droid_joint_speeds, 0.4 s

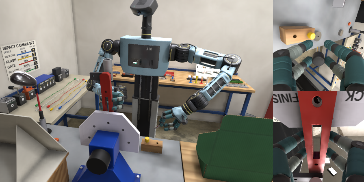R joints 19 20 -51 110 -65 -51 -8, 574 -58 1163, 98 6 20, -6 100 2, 33, tips 20 -27 130, 19 22 130, -19 20 129, -19 -29 131. L joints 76 78 -109 116 -56 35 -72, 390 179 982, 11 -71 -69, 16 -67 72, 19, tips 19 17 131, 19 -18 131, -19 -19 131, -19 19 131. Torso joints 823. Base. Camera 1203 191 1513, -90 -19 -39, -22 97 4

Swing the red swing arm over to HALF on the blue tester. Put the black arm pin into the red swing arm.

[0.22, -0.23, -0.33, -0.31, -0.02, -0.07, -0.85, 0.84, 0.000, 0.000, 0.000, 0.000, 0.000, 0.000, 0.000, 0.000, 0.000, 0.000, 0.000, 0.000, -0.49, 0.17, 0.12, -0.08, 1.70, -0.15, -0.47, 0.83, 0.000, 0.000, 0.000, 0.000, 0.000, 0.000, 0.000, 0.002, 0.000, 0.000, 0.000, 0.000, -0.001, 0.000, 0.000, 0.000]
